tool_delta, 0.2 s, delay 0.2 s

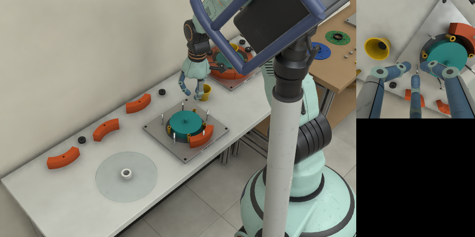R 62 989 1079, -2 100 -3, -64 -4 -77, 21, tips 0 -18 147, 16 9 147, -16 9 147. Base. Camera 1932, 0 72 69, 100 -1 0

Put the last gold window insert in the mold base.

R478480497501498533501t500500500i500500500m500500500 B500500500
